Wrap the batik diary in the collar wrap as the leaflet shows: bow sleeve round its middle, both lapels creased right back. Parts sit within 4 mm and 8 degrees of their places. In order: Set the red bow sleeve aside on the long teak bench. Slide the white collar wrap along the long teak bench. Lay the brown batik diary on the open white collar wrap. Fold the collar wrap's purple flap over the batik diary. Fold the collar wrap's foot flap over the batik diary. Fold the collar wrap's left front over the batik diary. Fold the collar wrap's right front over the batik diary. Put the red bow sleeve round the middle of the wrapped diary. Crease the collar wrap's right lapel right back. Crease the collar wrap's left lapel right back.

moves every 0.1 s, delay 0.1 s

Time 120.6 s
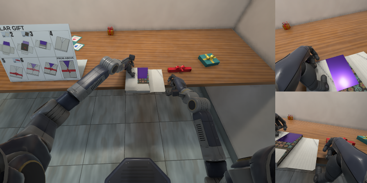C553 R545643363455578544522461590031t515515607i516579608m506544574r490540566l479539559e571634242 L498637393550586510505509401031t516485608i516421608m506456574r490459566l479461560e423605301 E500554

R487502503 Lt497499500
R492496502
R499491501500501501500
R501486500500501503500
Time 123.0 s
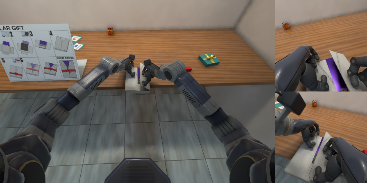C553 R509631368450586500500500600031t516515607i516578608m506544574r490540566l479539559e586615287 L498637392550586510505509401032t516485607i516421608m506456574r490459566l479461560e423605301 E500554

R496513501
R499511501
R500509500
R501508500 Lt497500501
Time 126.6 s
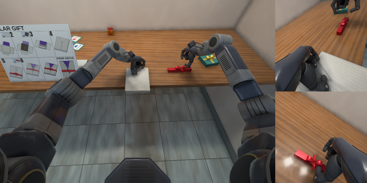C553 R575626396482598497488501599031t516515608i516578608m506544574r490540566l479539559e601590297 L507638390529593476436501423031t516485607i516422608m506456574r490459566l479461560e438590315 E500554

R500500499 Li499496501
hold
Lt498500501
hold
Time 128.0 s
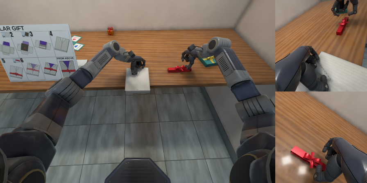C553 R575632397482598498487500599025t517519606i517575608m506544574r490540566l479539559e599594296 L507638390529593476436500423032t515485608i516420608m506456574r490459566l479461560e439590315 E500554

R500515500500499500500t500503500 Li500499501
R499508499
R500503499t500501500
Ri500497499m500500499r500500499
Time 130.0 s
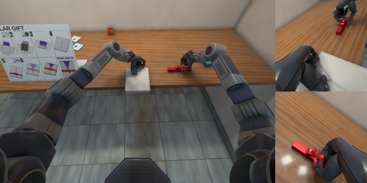C553 R575638397482598497486500599002t518534605i519557607m506544572r490540563l479539557e598596295 L507638390529593476436500423032t515485608i516421608m506456574r490459566l479461560e439590315 E500554

R499498500t501510496m500500497r500500497
R499493500m500500497r500500497l500500498
R498488498m500500497r500500497l500500498
R494482491502501500500e510497494
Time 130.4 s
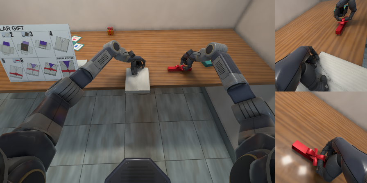C553 R575635397482598498486500599002t518534606i518557608m506544568r490540560l479540554e599595295 L507638390529593476436500423032t515485608i516421608m506456574r490459566l479461560e439590315 E500554

R487479483503501500500m500500497r500501497l500501498 Lt499499501
R479481474504501500500
R472487467505501500500m500500497l500501498
R467491462505502500500
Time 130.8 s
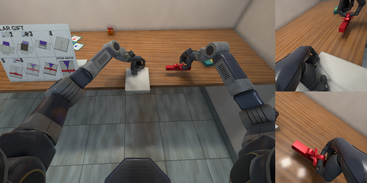C553 R566627386483598505488493599002t518534606i518557608m506544565r490541557l478541552e604599287 L507638390529593476436500423032t515485608i516421608m506456574r490459566l479461560e439590315 E500554

R463494459505502500500m500501498r500501499l500501499
R461497457506502500500
R459499456506502500500e493524477
R457501454506502500500i502489494r499502499e489524478
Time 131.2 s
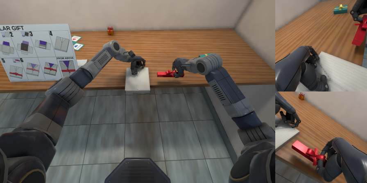C553 R547625366483597516492483598002t518534606i518557608m506545563r490542556l478542551e603610276 L507638390529593476436500423031t515485608i516421608m506456574r490459566l479461560e439590315 E500554

R456503454506502500500
R456505456506501500500
R456507458506501500500
R457510460506502500500e472523480
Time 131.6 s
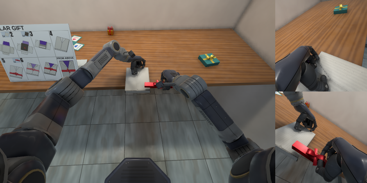C553 R531627350484595525494474596002t518534606i518557608m506545563r490543555l478542551e593622265 L507638390529593476436500423031t515485608i516421608m506456574r490459566l479461560e439590315 E500554

R458512464505502500500e473520481
R460514471505502500500e474516483
R463516478505502499500e478512487
R470520490505501499500e483508492
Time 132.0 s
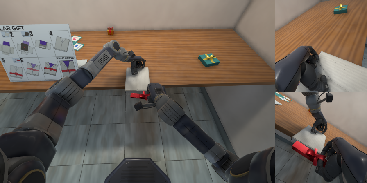C553 R513633337485593533498466594002t518534606i518557608m506545563r490543555l478542551e582630258 L507638390529593476436500423031t515485608i516421608m506456574r490459566l479461560e439590315 E500554

R477522500504501500500e487506495
R488515503 Lt498500501
R496505501
hold
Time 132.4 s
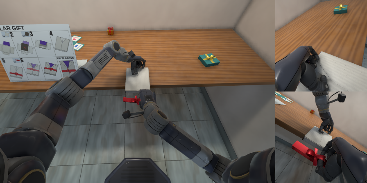C553 R507639338485592537499463593002t518534606i518557608m506545563r490543555l478542551e578631257 L507638390529593476436500423031t515485608i516421608m506456574r490459566l479461560e439590315 E500554

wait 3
R501499500
R502499500
hold
hold
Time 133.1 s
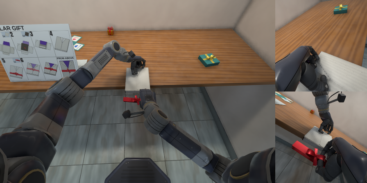C553 R507639338485592537499463593002t518534606i518557608m506545563r490543555l478542551e578631257 L507638390529593476436500423031t515485608i516421608m506456574r490459566l479461560e439590315 E500554

R500500500
hold
R500501503501500500500
R500501507504499499500
R500502511505499499500
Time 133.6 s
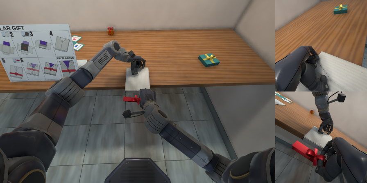C553 R507639340486591540497460591002t518534606i518557608m506545563r490543555l478542551e579631257 L507638390529593476436500423031t515485608i516421608m506456574r490459566l479461560e439590315 E500554

R500502512506500499500 Lt499501501
R499501511504500499500
R499500508502500500500
R500500507
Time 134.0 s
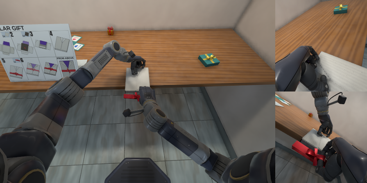C553 R507640345487589544497455589002t518534606i518557608m506545563r490543555l478542551e578631258 L507638390529593476436500423031t515485608i516421608m506456574r490459566l479461560e439590315 E500554

R500500506
R500499504
R501498502
R503497502
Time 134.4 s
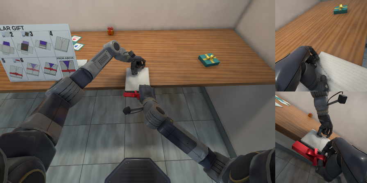C553 R507639347486589544497455589002t518534606i518557608m506545563r490543555l478542551e577631259 L507638390529593476436500423031t515485608i516421608m506456574r490459566l479461560e439590315 E500554

R503496501499500500500
R502496501498498500500
R502497503498496500500
R503498504497495500500
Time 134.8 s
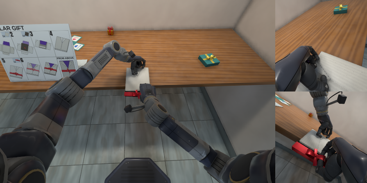C553 R508638348485590541495458590002t518534606i518557608m506545563r490543555l478542551e579630261 L507638390529593476436500423031t515485608i516421608m506456574r490459566l479461560e439590315 E500554

R502499505496495500500
R501498505493497500500
R501497504489499500500
R500496504485500500500
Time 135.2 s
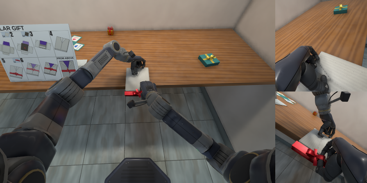C553 R508638350484594530490468594002t518534606i518557609m506545563r490543555l478542551e581627268 L507638390529593476436500423031t515485608i516422608m506456574r490459566l479461560e439590315 E500554

R499496505484500500500 Lt498500501i500499500
R499496505485500500500
R500496505486500500500 Lt498500502
R500496506489500500500
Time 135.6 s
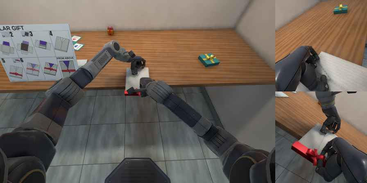C553 R508637351484598508490491599002t518534606i518557609m506545563r490543555l478542551e580621282 L507638390529593476436500423031t515485607i516421608m506456574r490459566l479461560e439590315 E500554

R500496508494500500500i503488492
R500497507498500500500
Lt497501502
hold
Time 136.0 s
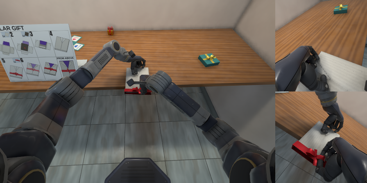C553 R508637353484599501490497599002t518534606i518557609m506545563r490543555l478542551e580618286 L507638390529593476436500423030t515484607i516421608m506456574r490459566l479461560e439590315 E500554

Li500501500
Lt498503502
R500499501502499500500 L499506498
R501499500506498500500e505501495 L499505498
R501499501509497500500 Lt498504502
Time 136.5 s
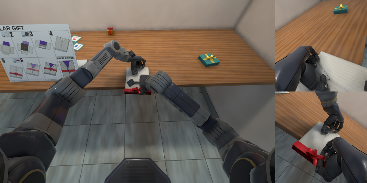C553 R508637353484598506488492599002t518534606i518557609m506545563r490543555l478542551e581619285 L507638390529593476436500423030t515484607i516422608m506456574r490459566l479461560e439590315 E500554

R501499502510496500500 L499504497
R501499503507497500500
R500498505504499500500
R500498504
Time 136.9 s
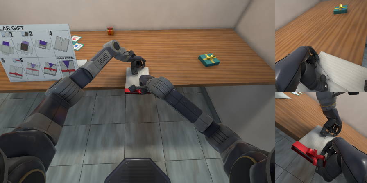C553 R508637355484598514485484598002t518534606i518557609m506545563r490543555l478542551e582620282 L507638390529593476436500423030t514484608i516422608m506456574r490459566l479461560e439590315 E500554

R500498502t500509496i503488491 Lt499504502
Lt499505502
hold
hold
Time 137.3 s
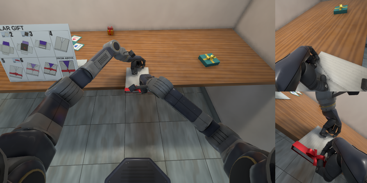C553 R508637356483598514485483597002t518534606i518557609m506545563r490543555l478542551e582620282 L507638390529593476436500423030t514484608i516422608m506456574r490459566l479461560e439590315 E500554

R499497502500502499500
R499496506500503499500
R499496511500502499500
R499496514
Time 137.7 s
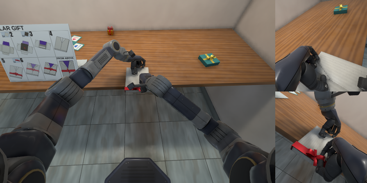C553 R508636358485598514487484598002t518534606i518557609m506545563r490543555l478542551e581619285 L507638390529593476436500423030t514484608i516422608m506456574r490459566l479461560e439590315 E500554

R500496516 Lt498506501
R500497516
R500498516 L499506497
R500498517
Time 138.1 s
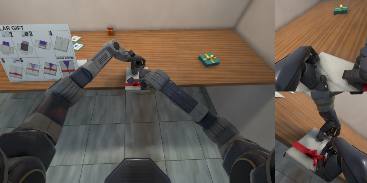C553 R508636365485598514488484598002t517534606i518557609m506545563r490543555l478542551e580616289 L507638390529593476436500423031t514484608i516422608m506456574r490459566l479461560e439589315 E500554

R500499516
R500498515e499492510 Lt499505500
R499498512e500492509
R500498510
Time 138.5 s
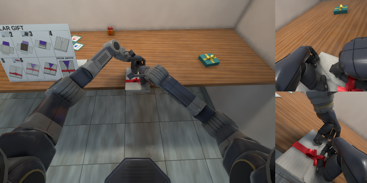C553 R508637372485598514487484598002t517534606i518557609m506545563r490543555l478542551e579613293 L507638390529593476436500423031t514485608i516422608m506456574r490459566l479461560e439589315 E500554

R500498505
Lt499505500
hold
Lt500505500
R500497500t501508497i503487490
R500497502 Lt500505499
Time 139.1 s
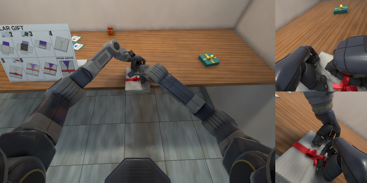C553 R508637373485598514488484598002t517534606i518557609m506545563r490543555l478542551e579613293 L507638390529593476436500423031t515485608i516422608m506456574r490459566l479461560e439590315 E500554

R500497503
hold
R500497500
Lt500503499
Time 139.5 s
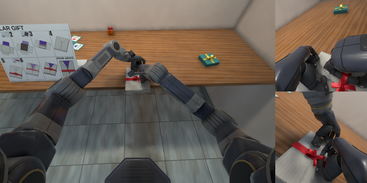C553 R508637375485598514488484598003t517533607i518557609m506545563r490543555l478542551e579612294 L507638390529593476436500423032t515486607i516422608m506456574r490459566l479461560e439590315 E500554

Lt500502499
R500499500t500507497i502491493
Rt500502499i501497498 Lt500503499
R500499498t500499500i500501500
R500498498t500497501i500502500 Li500499500
R500496498t500496501i499502499 L499503497
R501490497t500496500i499503499 L499497497
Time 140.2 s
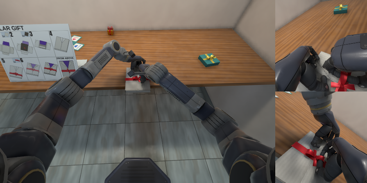C553 R508636375485598515488484598007t517530608i518560609m506545563r490543555l478542551e579612294 L507638390529593476436500423033t516486607i516421608m506456574r490459566l479461560e439590315 E500554

R503484496t500494500i499509498m500499505r500498504l501498503 L498489497
R504479490t500498499i499507499m500498507l500499503 L490481498
R503479485t500501499i500503499m500498507r500498507l501498505 L483478499t500498499
R501487489m500500506r500500504l500499503 L486485499
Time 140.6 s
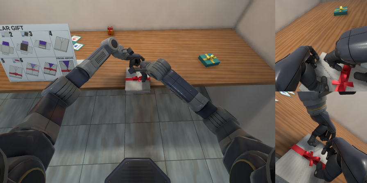C554 R509628371485598514488484598013t517527607i517567608m506543570r490541560l478540554e580611295 L503632390529593476436500423034t515487608i516421608m506456574r490459566l479461560e434588314 E500554

Rm500501504r500500502 L495494498t500498500i500501500
Rm500501503r500500502l500500502
hold
R500499499r500500502
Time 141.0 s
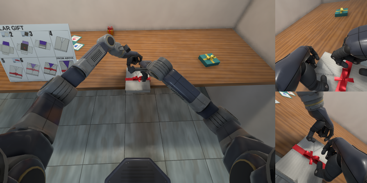C554 R509627370485598514488484598012t517528606i518566608m506544574r490541564l478539558e580611295 L502631389529593476436500423032t515485608i516422608m506456574r490459566l479461560e433588314 E500554

Rr500500502l501500502
R500498498
R499498497 L500499498
hold
hold
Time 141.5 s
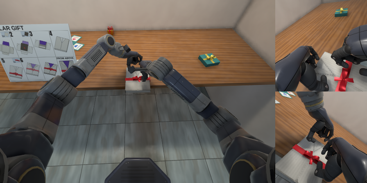C553 R509627370485598514488484598012t517528606i518566608m506544574r490541566l479539559e580611295 L502630389529593476436500423032t515485608i516422608m506456574r490459566l479461560e433588314 E500554

L499499499
hold
R501500491498498500500t499491500i499508500e505498499 L495497499t501495499i501505500e497496501
R501501477495494500500t498485505i498516506 L487495498
R501501464493491501500t498484512i498522517 L480494498t501496499i501505500
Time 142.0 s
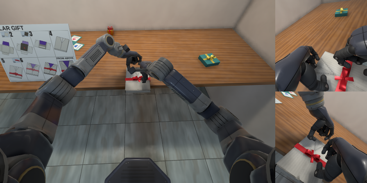C554 R509627363484598509482489598029t516517610i516578613m506544574r490541566l479539559e582611293 L498629389529593476436500423025t516481607i517426608m506456574r490459566l479461560e431587314 E500554

R500502454492489501500t499479516i499518516 L479494498t501496499i501505499
R500506450491487500500t501483512e510509483 L479493498i500503500
R500511449490487500500t501491505i500505502e510509482 L479493498t500497500i500502500
R499517458490488500500t500498501 L484495499t500498500
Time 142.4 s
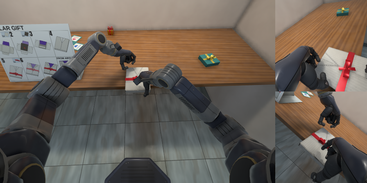C553 R509630344483598495467499594055t516499624i515593626m506544574r490541566l479539559e587616285 L490627389529593476436500423020t517478606i517430608m506456574r490459566l479461560e426587312 E500554

R499523471492489500500t500499500 Lt500501500i500502499
R499522487494492500500t499498500 L499499499t500498499i500504498m500500498r500500498l500500498
R500511502 Lt500499500i500499500m500500501r500501500l501500500
R500503512499499500500 Li500498501m500500501
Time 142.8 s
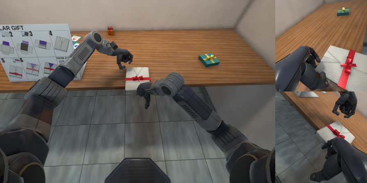C553 R509637337484598485456507590057t515498624i515595626m506544574r490541566l479539559e587618281 L488626389529593476436500423017t517476606i517432607m506456573r490460565l479461559e425587312 E500554

R500500516 Lr500500501l500500501
R499499517
R500499518i500502499
R500500518
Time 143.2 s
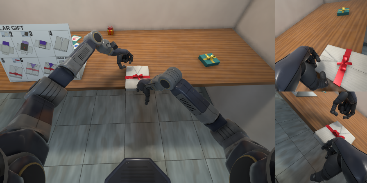C553 R509638346484597484456508589057t515497624i515595626m506544574r490541566l479539559e586616285 L488626389529593476436500423018t517476606i517430608m506456574r490460566l479461560e425587312 E500554

R500499519
R500496513e500491510
R500492501e502494506
R503488495500505502500e503499499
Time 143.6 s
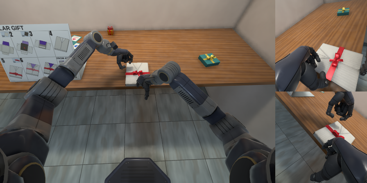C554 R509636350484597484456507589057t515497624i515596625m506544574r490541566l479539559e586613289 L488627389529593476436500423018t517476606i517430608m506456574r490460566l479461560e425587312 E500554

R508483495498515506500
R512480500495524510500 L505499493498500502500
R517480506494529512500 L513499483494501505500
R519483512494531513500 L520498476491502507500
